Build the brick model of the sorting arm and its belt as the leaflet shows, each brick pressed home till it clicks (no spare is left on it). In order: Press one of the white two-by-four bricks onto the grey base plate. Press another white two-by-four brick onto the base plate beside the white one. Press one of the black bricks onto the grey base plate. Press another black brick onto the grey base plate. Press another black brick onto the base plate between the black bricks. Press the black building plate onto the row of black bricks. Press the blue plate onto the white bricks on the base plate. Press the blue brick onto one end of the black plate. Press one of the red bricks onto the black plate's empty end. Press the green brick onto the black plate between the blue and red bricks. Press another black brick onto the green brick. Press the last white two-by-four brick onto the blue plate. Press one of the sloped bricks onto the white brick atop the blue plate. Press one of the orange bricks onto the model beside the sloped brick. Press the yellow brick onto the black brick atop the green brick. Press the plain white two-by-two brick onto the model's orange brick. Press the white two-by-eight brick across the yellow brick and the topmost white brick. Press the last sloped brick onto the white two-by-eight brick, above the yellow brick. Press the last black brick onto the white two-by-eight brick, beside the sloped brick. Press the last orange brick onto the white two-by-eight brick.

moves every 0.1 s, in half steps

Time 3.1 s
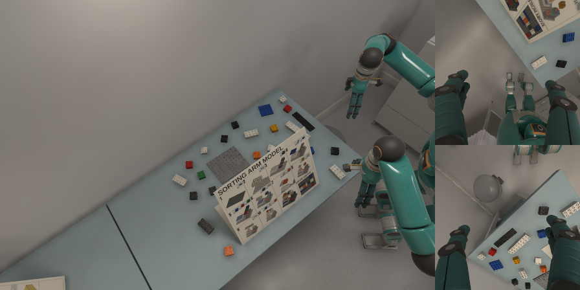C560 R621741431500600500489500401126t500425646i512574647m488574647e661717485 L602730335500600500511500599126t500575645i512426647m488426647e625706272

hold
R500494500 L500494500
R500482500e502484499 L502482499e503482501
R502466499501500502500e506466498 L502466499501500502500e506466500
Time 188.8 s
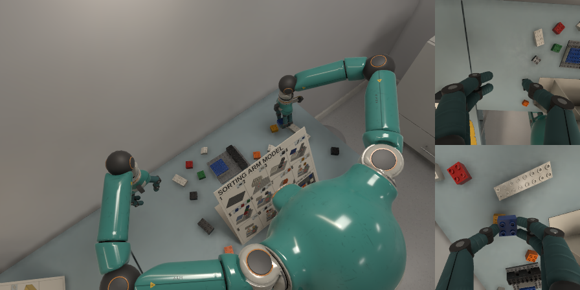C560 R551765427500600499539499408025t500479645i512521646m488521646e618678413 L423723328500600500581500559049t500534645i512468646m488468646e433676255

R418498473502486501500e424500511
R419500465502492501500
R417500461500494500500
R414492461502494501500
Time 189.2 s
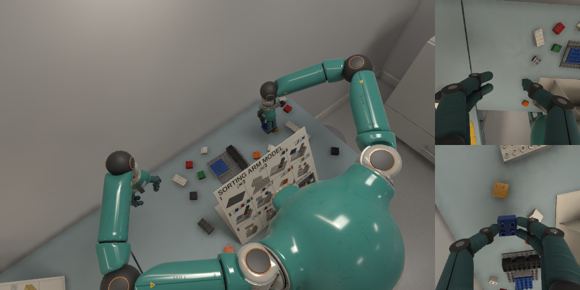C560 R532764420500600500547500412025t500479645i512521646m488521646e602678415 L423723328500600500580500559049t500534645i512468646m488468646e433678255

R418502459500494500500
R417502461500494500500
R419502465500494500500e422506484
R419502465500494503500
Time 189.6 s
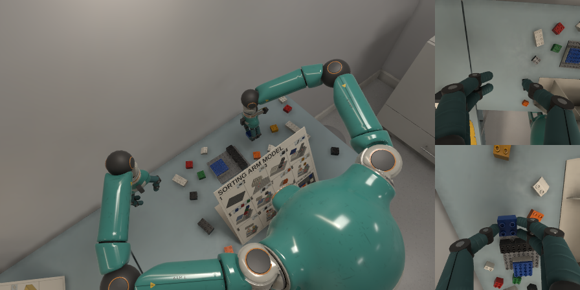C560 R515765411501600500551499414025t500479645i512521646m488521646e584680412 L423723328500600500581500559049t500534645i512468646m488468646e433677255

R419500465500494503500
R426502465500494500500
R436506469500494500500
R449514474
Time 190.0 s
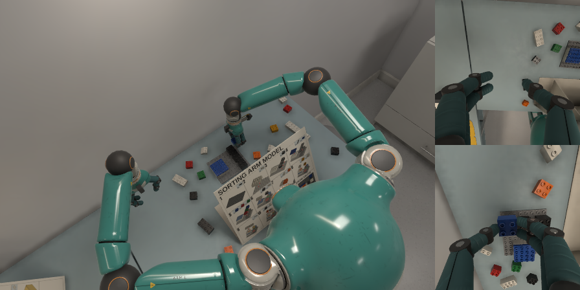C560 R498765404500600500555500416025t500479645i512521646m488521646e569683407 L423723328500600500581500559049t500534645i512468646m488468646e433677255

R469526484
R486532495502498501500
R496528499
R499518502
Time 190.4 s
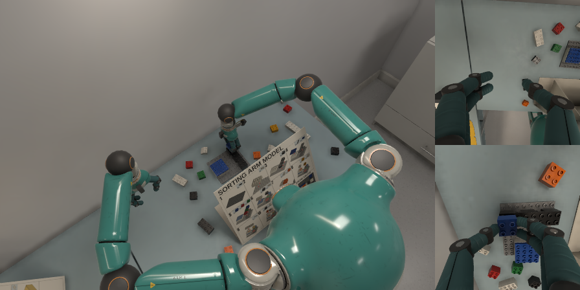C560 R494771402500600500556500417025t500479645i512521646m488521646e564688405 L423723328500600500581500559049t500534645i512468646m488468646e433677255

R499510502
R500506500
R500504500
hold
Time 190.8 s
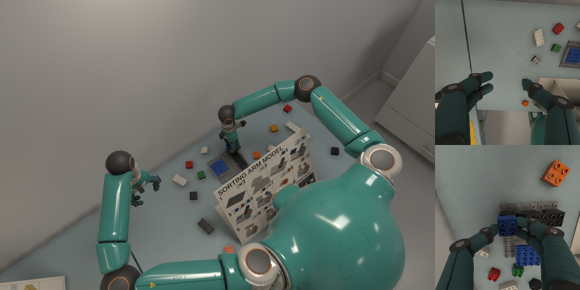C560 R494773402500600500556500417025t500479645i512521646m488521646e564689405 L423723328500600500581500559049t500534645i512468646m488468646e433677255

Rt500526489m500479492
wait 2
R500500500500502500500
R498502499498504499500
R498504499
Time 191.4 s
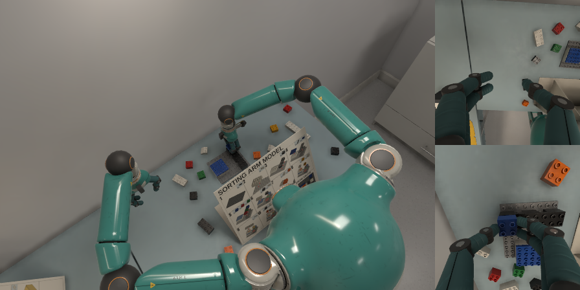C560 R494773402500600500555500416025t500479645i512521646m488521646e564689405 L423723328500600500581500559049t500534645i512468646m488468646e433677255

R500504500500502500500
R500500500
hold
hold
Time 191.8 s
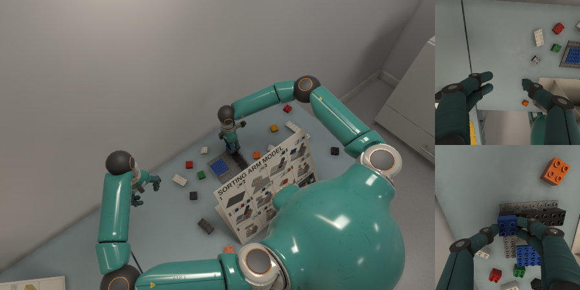C560 R494773402500600500554500416025t500479645i512521646m488521646e564689405 L423723328500600500581500559049t500534645i512468646m488468646e433677255

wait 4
R500502500t500525489m500478491
R500504500
R500506500
hold
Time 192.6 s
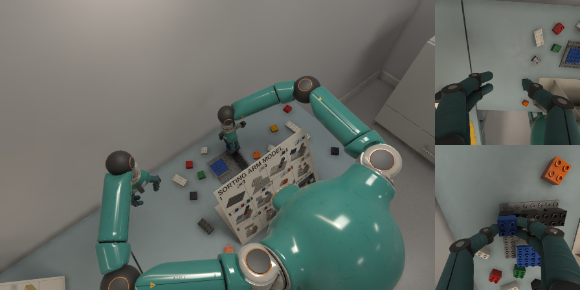C560 R494774402500600500554500416025t500479645i512521646m488521646e563689405 L423723328500600500581500559049t500534645i512468646m488468646e433677255

R502504501
hold
R502504501
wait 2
R502508501
R502512501
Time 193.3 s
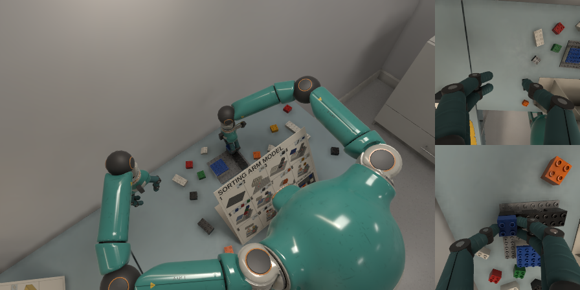C560 R494774402500600500554500416025t500479645i512521646m488521646e564690405 L423723328500600500581500559049t500534645i512468646m488468646e433677255

R502514501
R502516501
R502516501
R500518500
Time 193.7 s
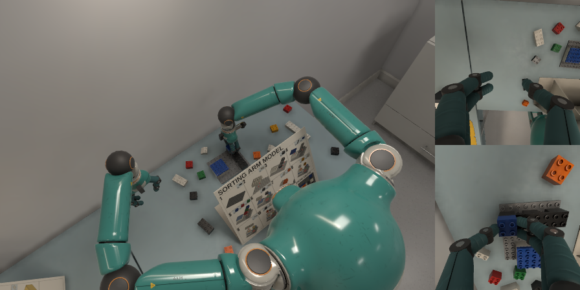C560 R494775402500600500554500416025t500479645i512521646m488521646e563690405 L423723328500600500581500559049t500534645i512468646m488468646e433677255

R500520500
R502522501
Rt500527487m500480493
R502522501
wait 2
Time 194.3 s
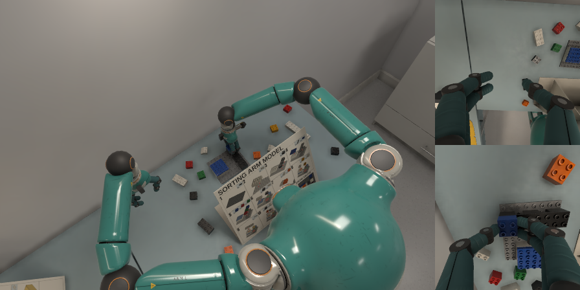C560 R493775402500600500554500416025t500480644i512521646m488522645e563691405 L424723327500600500581500559049t500534645i512468646m488468646e433678255

R503516500
R502510501
R502504501
R502500501t500520492i500483495m500485495
Rt500507498i500494499m500495499
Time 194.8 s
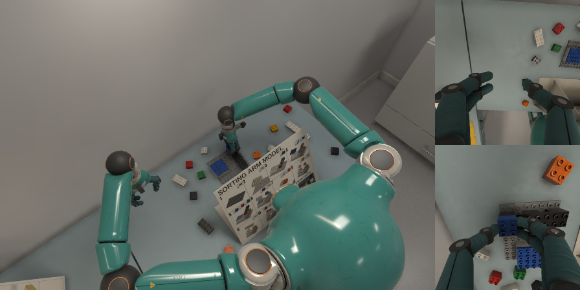C560 R493775402500600500554500416025t500479644i512521646m488522646e563690405 L423723328500600500581500559049t500534645i512468646m488468646e433678255

Rt500499500i500501500m500501500
Rt500498500i500502500m500502500
R500502500t500497500i500503500m500503500
Rt500497500i500504500m500504500
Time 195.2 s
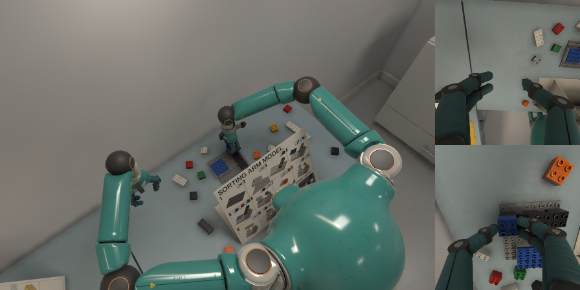C560 R494775402500600500554500416031t500476645i512524646m488524646e563690405 L423723328500600500581500559049t500534645i512468646m488468646e433677255

Rt500492500i500507500m500507500
Rm500505500
hold
hold
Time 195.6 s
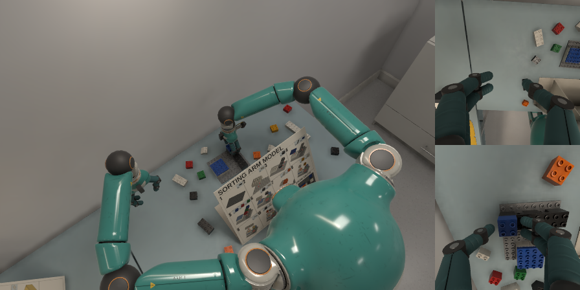C560 R494775402500600500554500416045t500469645i512531646m488530646e563690405 L423723328500600500581500559049t500534645i512468646m488468646e433677255

hold
Rm500501500
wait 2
R500486500
R503470502
R513462512
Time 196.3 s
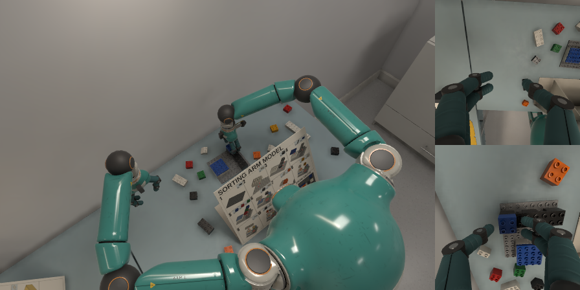C560 R494772402500600500554500416045t500468645i512531646m488531646e564688405 L423723328500600500581500559049t500534645i512468646m488468646e433677255

R526464525500498500500
R547478540500496500500
R564496551500494500500e561484526
R574504555498492499500
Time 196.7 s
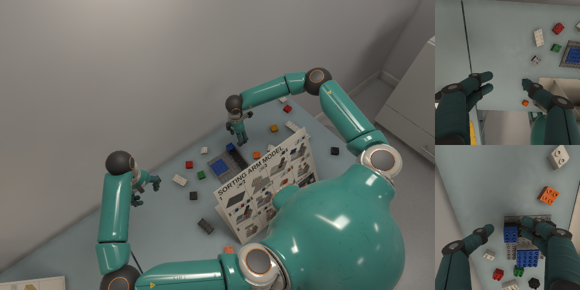C560 R503767410500600500556500417045t500468645i512531646m488531646e574684409 L423723328500600500581500559049t500534645i512468646m488468646e433677255

R572502557498494499500
R572504557500494500500
R571504555500494500500
R571502555500494500500
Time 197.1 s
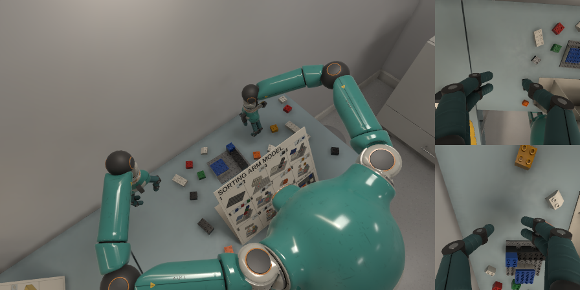C560 R519768422500600500560500420045t500468645i512531646m488531646e589683414 L423723328500600500581500559049t500534645i512468646m488468646e433677255

R574502555500494500500
R571502555500494500500
R572504557501492498500
R572502557501492498500e550496500
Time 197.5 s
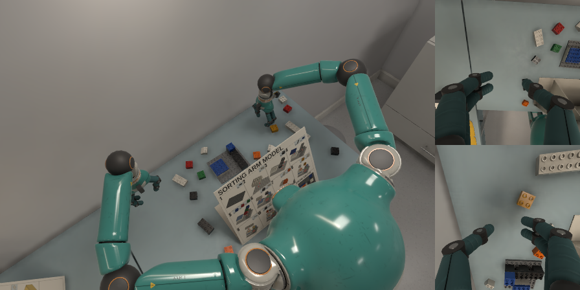C560 R535768435500600500564500424045t500468645i512531646m488531646e603684416 L423723328500600500581500559049t500534645i512468646m488468646e433677255

R571500555500494500500
R570500557500494500500
R569504554498494499500
R566502552500494500500
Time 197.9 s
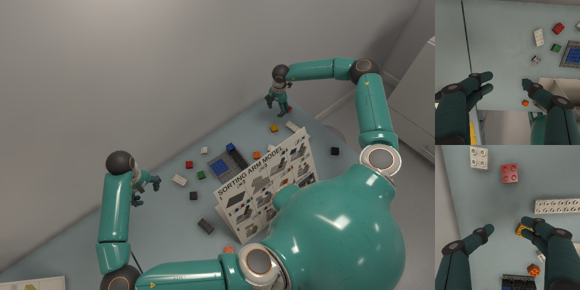C560 R550768447500600500568500427045t500468645i512531646m488531646e613684415 L423723328500600500581500559049t500534645i512468646m488468646e433677255

R567504550500494500500
R561504546
R553508540501496498500
R537520528
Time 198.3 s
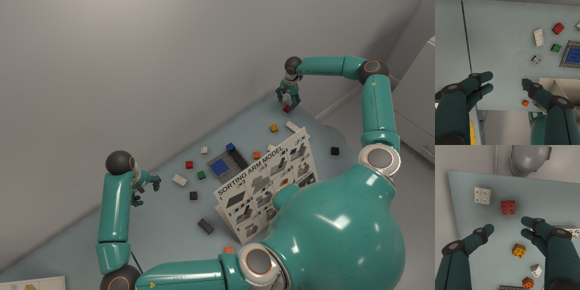C560 R562769456500600500570500429045t500468645i512531646m488531646e620686414 L423723328500600500581500559049t500534645i512468646m488468646e433677255

R521530516500498500500
R510526507
R503518502
R500510500
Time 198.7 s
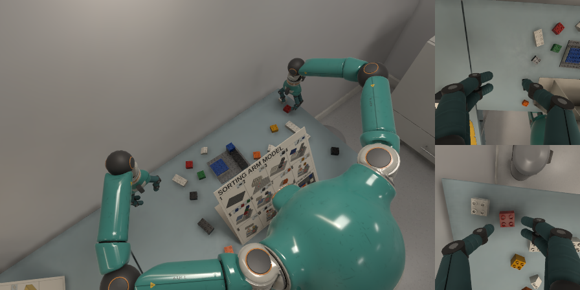C560 R567774459500600500572500430045t500468645i512531646m488531646e620688415 L423723328500600500581500559049t500534645i512468646m488468646e433677255

R500508500
hold
R499504502
hold
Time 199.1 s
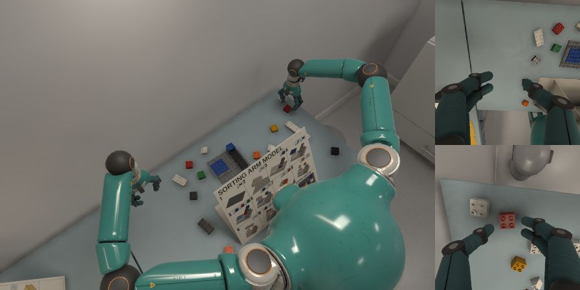C560 R567776459500600500571500430045t500468645i512531646m488531646e620689415 L423723328500600500581500559049t500534645i512468646m488468646e433677255

R500500500
hold
hold
R500508500
R500516500
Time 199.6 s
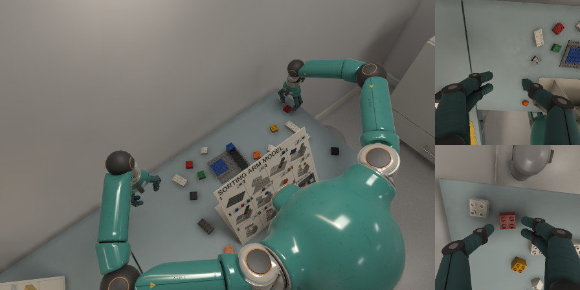C560 R567777459500600500571500430045t500468645i512531646m488531646e620689415 L423723328500600500581500559049t500534645i512468646m488468646e433677255

R500522500e493502502
R498520499
R500518497
R500512500
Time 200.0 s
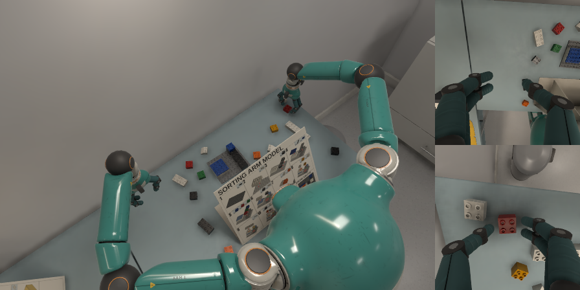C560 R567781459500600500571500430045t500468645i512531646m488531646e618690415 L423723328500600500581500559049t500534645i512468646m488468646e433678255

R500512500
R500510500
hold
hold
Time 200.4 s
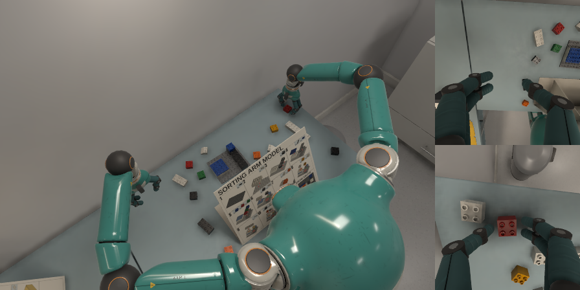C560 R567782459500600500571500430045t500468645i512531646m488531646e618691416 L423723328500600500581500559049t500534645i512468646m488468646e433678255

Rt500503500i500496500m500497500
Rt500504500i500495500m500496500
hold
Rt500504500i500495500m500496500
Rt500504500i500496500m500496500
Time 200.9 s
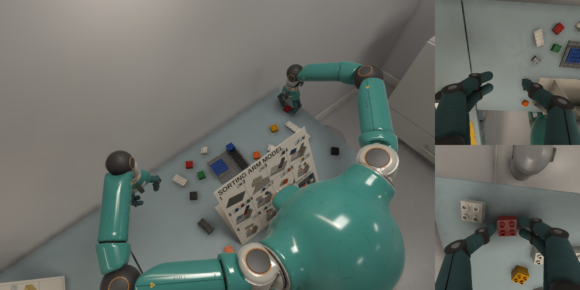C560 R567782459500600500571500430037t500472645i512526646m488527646e618691416 L423723328500600500581500559049t500534645i512468646m488468646e433678255

Ri500496500
Rt500504500i500496500m500496500
Rt500504500i500496500
Rt500501500i500499500m500496500
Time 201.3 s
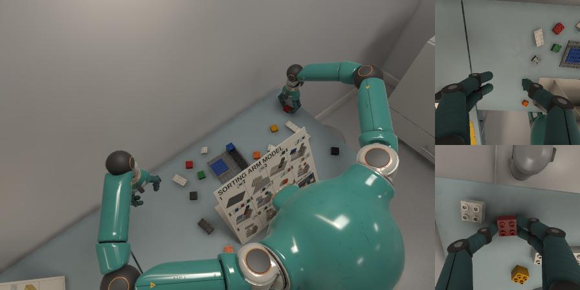C560 R567782459500600500571500430029t500476645i512522647m488523646e618691416 L423723328500600500581500559049t500534645i512468646m488468646e433678255

Rm500501500
Rt500510497i500492497m500494498
Rt500520493i500484495m500486496
Rt500527488i500479492m500480493
R500498500i500479492m500480493
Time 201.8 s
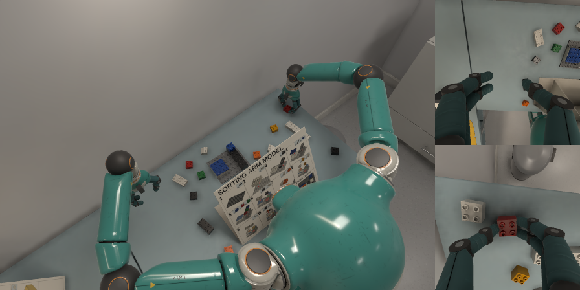C560 R567782459500600500571500430026t500478645i512521646m488521646e618691416 L423723328500600500581500559049t500534645i512468646m488468646e433678255

R500486500t500526488i500478492m500480493
R500470500
R500452497
R498438496
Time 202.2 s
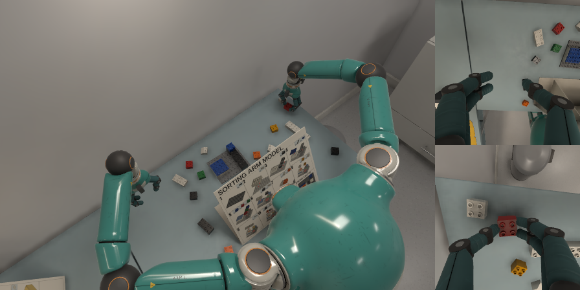C560 R567778459500600500571500430025t500479644i512521646m488521646e619688415 L423723328500600500581500559049t500534645i512468646m488468646e433678255

R493428490
R484430478500502500500
R467456458500504500500
R453482440498504499500
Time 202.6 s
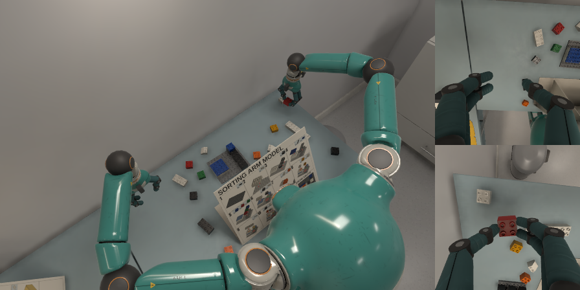C560 R563763454499600500570501429025t500479644i512521646m488521646e622682413 L423723328500600500581500559049t500534645i512468646m488468646e433678255

R445496429498506499500
R444498431500506500500e476486502
R444502428500506500500
R444504428500506500500
